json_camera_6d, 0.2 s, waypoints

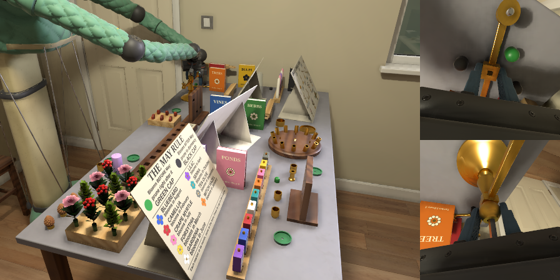R -121 -393 2034, -11 56 82, -97 10 -21, 35. L -65 -388 2296, 0 88 47, 7 -47 88, 28. Base. Camera 750, 0 -88 -47
{"right": {"position": [-0.121, -0.393, 2.034], "rotation": [0.201, 0.820, -0.536, -0.973, 0.104, -0.206], "gripper": 0.035}, "left": {"position": [-0.065, -0.388, 2.296], "rotation": [-0.997, -0.039, 0.063, 0.073, -0.466, 0.882], "gripper": 0.028}, "base": [0.000, 0.000, 0.000]}

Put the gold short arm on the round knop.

{"right": {"position": [-0.121, -0.392, 2.035], "rotation": [0.198, 0.820, -0.537, -0.974, 0.102, -0.203], "gripper": 0.051}, "left": {"position": [-0.065, -0.388, 2.296], "rotation": [-0.997, -0.038, 0.062, 0.072, -0.466, 0.882], "gripper": 0.019}, "base": [0.000, 0.000, 0.000]}
